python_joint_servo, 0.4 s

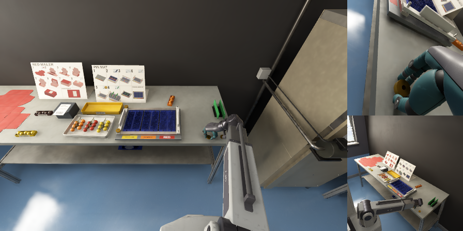R joints 16 76 102 38 -72 -88, 634 -49 15, 0 0 -100, 48 88 0, 23, tips 15 27 122, 23 65 123, 6 66 122, -9 31 77, -19 32 70. Torso joints 701. Base. Head 1 46. Camera 34 173 832, 70 2 -72, 3 -100 0
arm.servo_j([0.276, 1.335, 0.102, 0.666, -1.250, -1.537])
arm.gripper.move(0.023)
arm.move_thumb(0.015, 0.027, 0.122)
arm.move_index(0.023, 0.065, 0.123)
arm.move_middle(0.006, 0.066, 0.122)
arm.move_ring(-0.009, 0.031, 0.077)
arm.move_little(-0.019, 0.032, 0.070)
torso.move(0.701)
base.move(0.000, 0.000, 0.000)
head.move(0.025, 0.800)

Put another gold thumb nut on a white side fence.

arm.servo_j([0.277, 1.333, 0.103, 0.670, -1.249, -1.541])
arm.gripper.move(0.006)
arm.move_thumb(0.018, 0.053, 0.112)
arm.move_index(0.021, 0.051, 0.120)
arm.move_middle(0.006, 0.052, 0.117)
arm.move_ring(-0.008, 0.030, 0.072)
arm.move_little(-0.016, 0.031, 0.063)
head.move(0.027, 0.800)
